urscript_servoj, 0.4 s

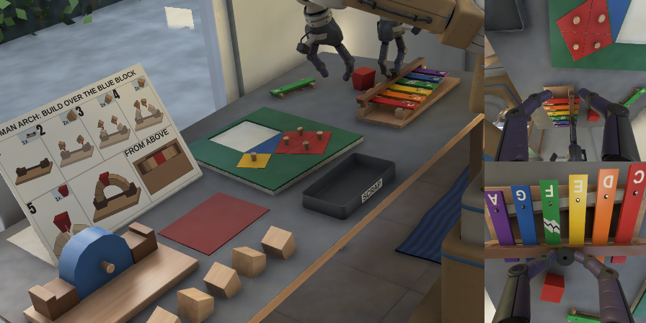R joints 117 1 -118 91 -62 23 98, 399 -83 81, 0 0 -100, 13 99 0, 22, tips 0 -20 145, 0 19 146. L joints 124 39 -107 104 -70 31 -25, 400 210 182, -2 -29 -96, 100 -8 0, 41, tips 0 29 146, 0 -29 146. Torso joints 380. Base. Camera -377 1477 749, 58 -67 -46, -79 -60 -13
servoj([2.0443, 0.0204, -2.0522, 1.5940, -1.0829, 0.3998, 1.7020]) # right
rq_move(211) # right
set_thumb([0.000, -0.020, 0.145]) # right
set_index([0.000, 0.019, 0.146]) # right
servoj([2.1703, 0.6781, -1.8741, 1.8089, -1.2304, 0.5480, -0.4362]) # left
rq_move(172) # left
set_thumb([0.000, 0.029, 0.146]) # left
set_index([0.000, -0.029, 0.146]) # left
set_torso([0.380])
set_base([0.000, 0.000, 0.0000])

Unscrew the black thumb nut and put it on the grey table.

servoj([2.1362, -0.0335, -2.2011, 1.6201, -0.9000, 0.4742, 0.8875]) # right
rq_move(242) # right
set_thumb([0.000, -0.007, 0.141]) # right
set_index([0.000, 0.000, 0.138]) # right
servoj([2.1704, 0.6775, -1.8744, 1.8077, -1.2305, 0.5484, -0.4371]) # left
rq_move(171) # left
set_thumb([0.000, 0.029, 0.145]) # left
set_base([0.000, 0.000, 0.0003])
